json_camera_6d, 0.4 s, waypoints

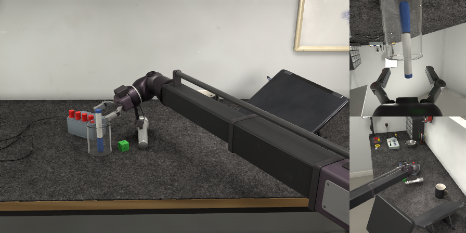R -218 -4 1305, -80 50 -34, 53 32 -78, 70. Camera 616, 1 -92 -38
{"arm": {"position": [-0.218, -0.004, 1.305], "rotation": [0.280, 0.808, 0.518, 0.533, 0.318, -0.784], "gripper": 0.070}}

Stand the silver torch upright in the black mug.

{"arm": {"position": [-0.219, -0.026, 1.296], "rotation": [0.278, 0.810, 0.517, 0.533, 0.318, -0.784], "gripper": 0.070}}
